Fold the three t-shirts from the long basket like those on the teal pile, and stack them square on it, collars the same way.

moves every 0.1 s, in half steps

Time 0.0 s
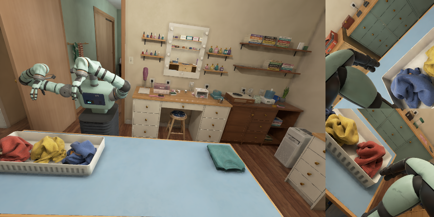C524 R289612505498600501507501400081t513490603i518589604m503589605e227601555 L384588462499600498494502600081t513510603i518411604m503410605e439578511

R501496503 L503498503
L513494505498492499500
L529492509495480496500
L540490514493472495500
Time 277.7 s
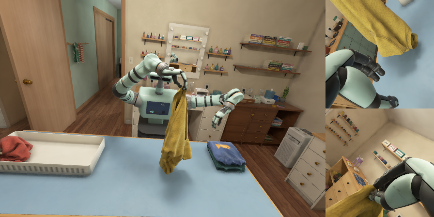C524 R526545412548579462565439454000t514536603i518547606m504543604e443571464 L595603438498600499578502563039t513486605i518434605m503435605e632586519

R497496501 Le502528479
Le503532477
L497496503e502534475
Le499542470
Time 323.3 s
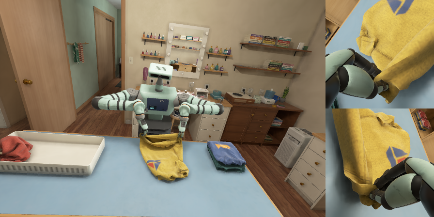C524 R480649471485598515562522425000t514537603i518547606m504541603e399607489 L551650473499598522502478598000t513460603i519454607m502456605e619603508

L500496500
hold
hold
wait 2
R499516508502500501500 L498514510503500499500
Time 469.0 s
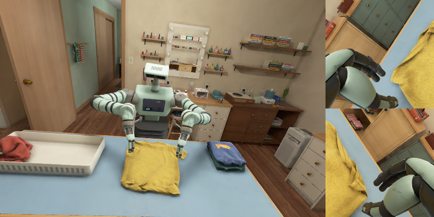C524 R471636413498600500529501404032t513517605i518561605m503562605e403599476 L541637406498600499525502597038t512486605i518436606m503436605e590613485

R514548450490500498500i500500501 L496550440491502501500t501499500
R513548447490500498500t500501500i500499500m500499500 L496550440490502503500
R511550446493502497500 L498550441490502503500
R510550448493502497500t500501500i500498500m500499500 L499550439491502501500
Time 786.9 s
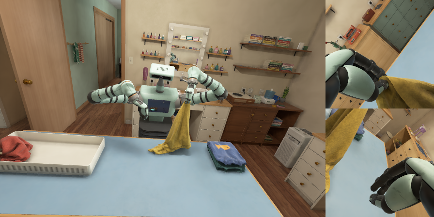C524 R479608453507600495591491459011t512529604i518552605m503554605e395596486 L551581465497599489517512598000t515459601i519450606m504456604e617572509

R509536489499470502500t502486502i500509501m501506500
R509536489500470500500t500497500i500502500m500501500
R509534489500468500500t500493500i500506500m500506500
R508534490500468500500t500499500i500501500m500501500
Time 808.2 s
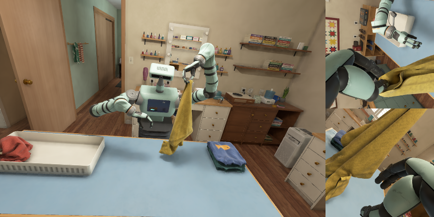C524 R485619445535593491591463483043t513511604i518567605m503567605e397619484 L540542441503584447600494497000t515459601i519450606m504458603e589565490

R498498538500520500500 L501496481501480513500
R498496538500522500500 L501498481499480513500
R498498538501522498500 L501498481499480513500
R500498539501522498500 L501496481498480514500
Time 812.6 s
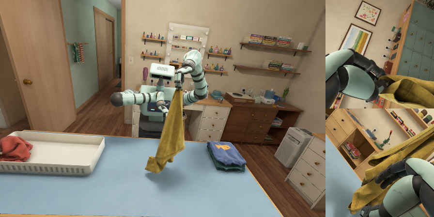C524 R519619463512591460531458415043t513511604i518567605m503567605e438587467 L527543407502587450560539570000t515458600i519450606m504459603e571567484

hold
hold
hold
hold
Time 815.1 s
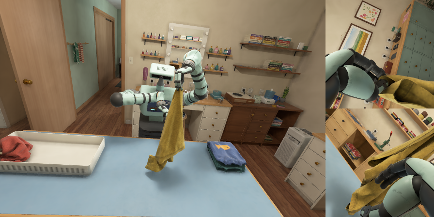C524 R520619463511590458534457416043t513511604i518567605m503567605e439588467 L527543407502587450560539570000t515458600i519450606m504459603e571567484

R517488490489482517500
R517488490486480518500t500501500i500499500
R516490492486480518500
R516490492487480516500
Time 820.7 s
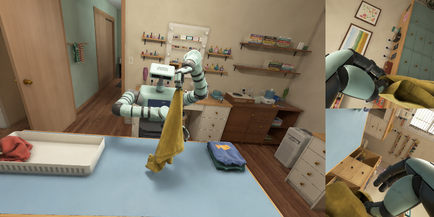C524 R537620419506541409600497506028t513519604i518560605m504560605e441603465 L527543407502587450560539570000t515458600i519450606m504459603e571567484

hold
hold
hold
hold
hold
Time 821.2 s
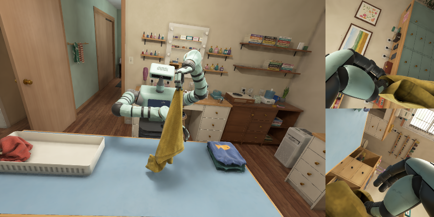C524 R537620419506541409600497506028t513519604i518560605m504560605e441603465 L527543407502587450560539570000t515458600i519450606m504459603e571567484

hold
hold
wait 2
R499498502
R501498498
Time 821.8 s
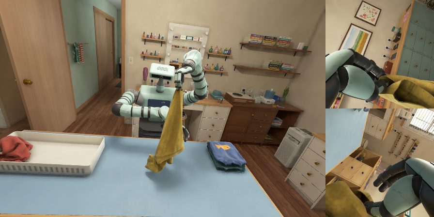C524 R537620419506541409600497506028t513519604i518560605m504560605e441603465 L527543407502587450560539570000t515458600i519450606m504459603e571567484

R501500492
R502500490
R502500490
R502500490
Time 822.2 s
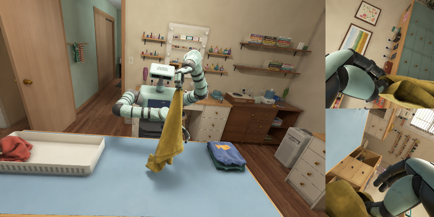C524 R537621416506541409600497506028t513519604i518560605m504560605e442603465 L527543407502587450560539570000t515458600i519450606m504459603e571567484

R502500490
hold
hold
hold
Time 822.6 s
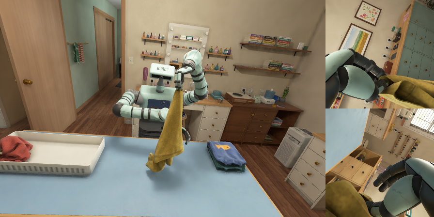C524 R538621415506541409600497506028t513519604i518560605m504560605e442603465 L527543407502587450560539570000t515458600i519450606m504459603e571567484

R499496502
hold
hold
hold
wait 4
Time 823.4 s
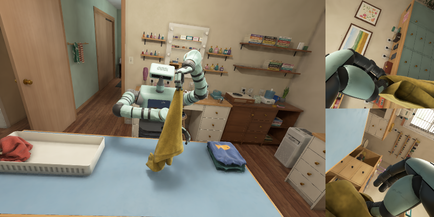C524 R538621414506541409600497506028t513519604i518560605m504560605e442603465 L527543407502587450560539570000t515458600i519450606m504459603e571567484

hold
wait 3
Rt500501500i500498500m500498500
Rt500506499i500496499
Rt500501500i500499500
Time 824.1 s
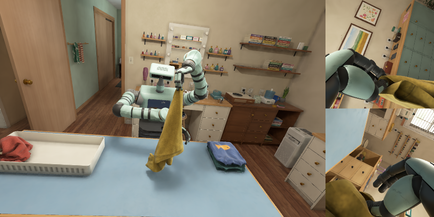C524 R538621414506541409600497506024t513522604i518558605m504558605e442603465 L527543407502587450560539570000t515458600i519450606m504459603e571567484

Rt500506499i500496499m500498499
Rt501514496i500491498m500495498
Rt500499500i500500501m500501500
Rt501507499i500496500m500497500
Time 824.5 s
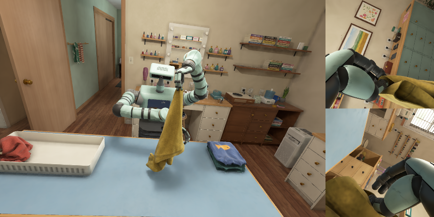C524 R538621414506541409600497506015t513528602i518554605m504556604e442603465 L527543407502587450560539570000t515458600i519450606m504459603e571567484

R497496501t499493502i500503501m500501501
Rt500502500i500497499m500499500
Rt499496502i500501501m500500501
Rt500503500i500498500m500499500
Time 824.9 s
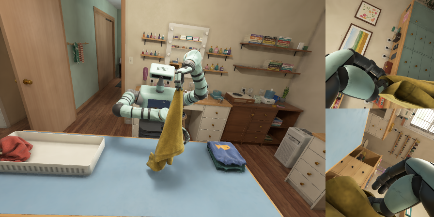C524 R537621414506541409600497506015t513527604i518553605m504556605e442603465 L527543407502587450560539570000t515458600i519450606m504459603e571567484

Rt501515495i500490497m500494498
Rt500500501i500499500m500497500
R499498502t501508497i500495498m500497499
Rt499493503i500503502m500501502
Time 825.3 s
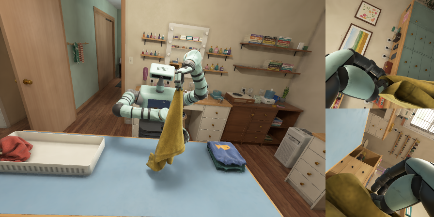C524 R537621414506541409600497506003t514534602i518548604m504552604e442603465 L527543407502587450560539570000t515458600i519450606m504459603e571567484

Rt500501500i500500501m500500501
Rt501513495i499492497m500495498
R497496503t504528485i499481491m500489495
Rt499496502i500501501m500498500
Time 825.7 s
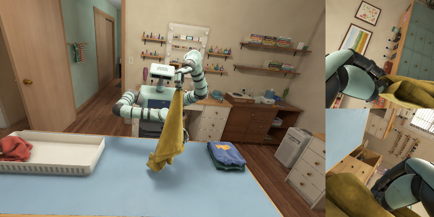C524 R537621414506541409600497506000t513542600i516545603m503547603e442603465 L527543407502587450560539570000t515458600i519450606m504459603e571567484

Rt500494502i501503501m500503501
R499498502t502506498i501493498m500498500
Rt503520489i499484493m500493497
Rt503519491i499487494
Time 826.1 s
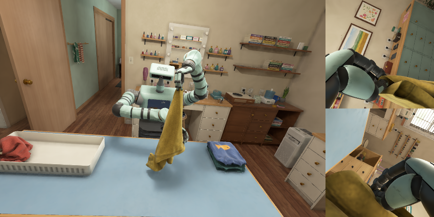C524 R537621414506541409600497506000t513543600i521542603m503546603e442603465 L527543407502587450560539570000t515458600i519450606m504459603e571567484

Rt503519490i497486493m501494498
R499496502t505522485i496486491m501491496
Rt506523483i498483489m501490495
Ri499482489
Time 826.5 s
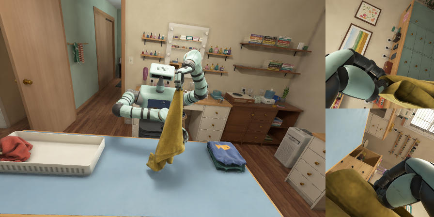C524 R537621414506541409600497506000t511546599i517539601m502546603e442603465 L527543407502587450560539570000t515458600i519450606m504459603e571567484

Rt507523483m502489495
Rt507522484i499485491
hold
Ri499487492
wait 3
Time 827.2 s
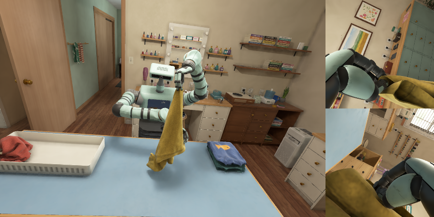C524 R537621414506541409600497506000t513546599i517536600m505546604e442603465 L527543407502587450560539570000t515458600i519450606m504459603e571567484

R508492516497508501500i499488492
R516488530497514503500t504514491i499494496m499492496
R517486537494516504500t501493502i500508503m499502500
R517486537494518504500t500484505i501513505m498503501
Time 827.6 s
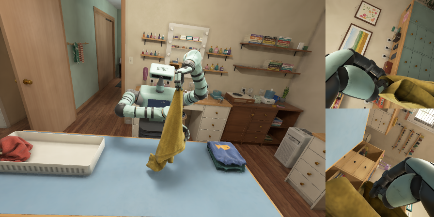C524 R539619419498539408600499497000t512546598i518536600m504546604e447603465 L527543407502587450560539570000t515458600i519450606m504459603e571567484

R518486535495518502500t501475506i500519505m499510501
R517488533495518502500t502475507i501515505m500507502
R510490528497520503500t503468506i500517504m500511501
R502492522497520503500t501490502i500506502m500503501
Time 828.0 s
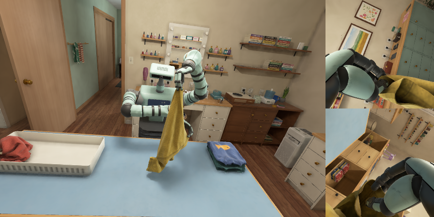C524 R542617426484536408599501483019t513522605i518552605m503555605e456602465 L527543407502587450560539570000t515458600i519450606m504459603e571567484

R500492522495522502500t500495500i500508501m500505500
R500492522496524500500t500503500i500504500m500501500
R500494522496522500500t500497500i500508500m500506500
R500494522495522502500t500501500i500502500m500501500
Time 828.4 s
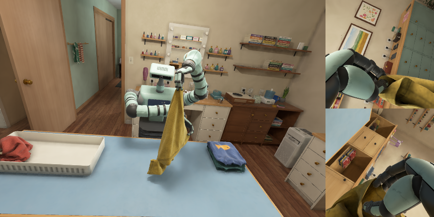C524 R542616430468532411594501467029t513519605i518559605m503560606e464603467 L527543407502587450560539570000t515458600i519450606m504459603e571567484

R501492520495524502500t500495500i500506500m500505500e539500509 L499498504
R501492520496522500500t500490500i500509500m500509500
R499496513497512501500t500485500i500515500m500515500
Rt500482500i500517500m500517500
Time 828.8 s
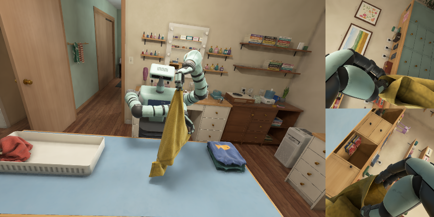C524 R542615434455529415589501454048t513509605i518570606m503570606e471604468 L527544407502587450560539570000t515458600i519450606m504459603e570567484

Rt500486499i500513499m500513499
Rt500501499i500498499m500495499
Rt500509500i500492500m500496500
Rt500506500i500495500m500495500
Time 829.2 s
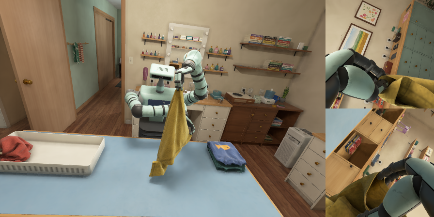C524 R542616434455529415589501454060t513503605i518575605m503575605e471604468 L527543407502587450560539570000t515458600i519450606m504459603e570567484

Rt500504500i500495500m500496500
Rt500503500i500497500m500498500
Rt500517498i499488499m500494499
Rt499500500i500499500m500499500
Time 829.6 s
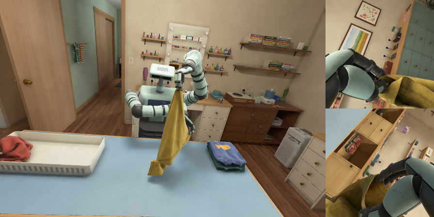C524 R542616434455529415589501454048t513510605i518569605m503572605e471604468 L527543407502587450560539570000t515458600i519450606m504459603e570567484

Rt500497500m500499500
Rt500493500
hold
Rt500503500i500497500m500497500
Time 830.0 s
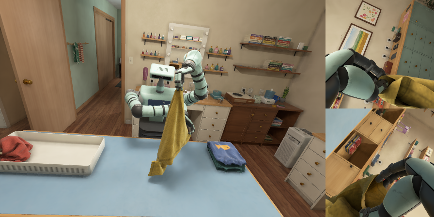C524 R542616434455529415589501454050t513508604i518570605m503571605e471604468 L527543407502587450560539570000t515458600i519450606m504459603e570567484

Rt500509500i500491500m500492500
Rt500502500i500497500m500497500
Rt501512498i500493499m500497499
Rt500501500i500498500m500498500
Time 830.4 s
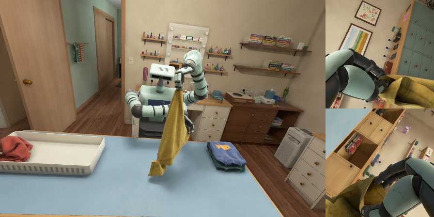C524 R542616434455529415589501454038t513514604i518564605m503566605e471604468 L527543407502587450560539570000t515458600i519450606m504459603e570567484

Rt500504500i500495500m500495500
Rt499502501
Ri500497500m500495500
Rt501515497i500490498m500495499
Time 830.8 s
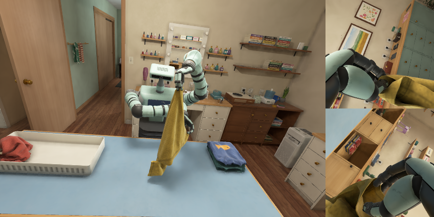C524 R542616434455529415589501454029t513519605i518559605m503561605e471604468 L527543407502587450560539570000t515458600i519450606m504459603e570567484

Rt500501500i500499500m500499500
Rm500500501
Rm500501501
hold
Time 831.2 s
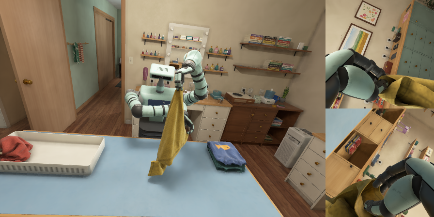C524 R542616434455529415589501454026t512520605i518558605m503559606e471604468 L527543407502587450560539570000t515458600i519450606m504459603e570567484

Ri500501500
hold
hold
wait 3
R494496498t500502500i500499500m500498500
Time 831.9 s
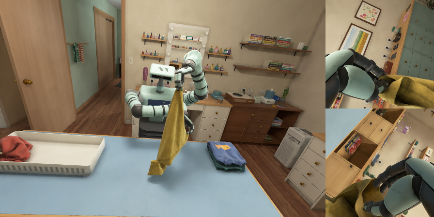C524 R542616434455529415589501454027t512520605i518559605m503559606e471604468 L527543407502587450560539570000t515458600i519450606m504459603e570567484

R490498492t501505499i500498500m500498499
R487500490t502517496i499490498m500494498
R488498493t500501500i500499500m500499500
R495494502t501510497i500494498m500496499
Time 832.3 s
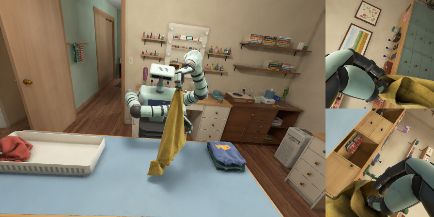C524 R540616432455529415589501454014t513528603i517554604m503555605e469604468 L527544407502587450560539570000t515458600i519450606m504459603e570567484

R501492513t499494502i500503501m500500501
R506492517i500502501
R506490517t499493502
R504490517
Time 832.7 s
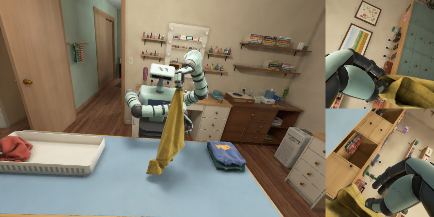C524 R541614435456529415589501454018t513524605i518555605m503555605e471604468 L527543407502587450560539570000t515458600i519450606m504459603e570567484

R503492519
R503492519
R504492517t500498500i500501500m500501500
R502494512
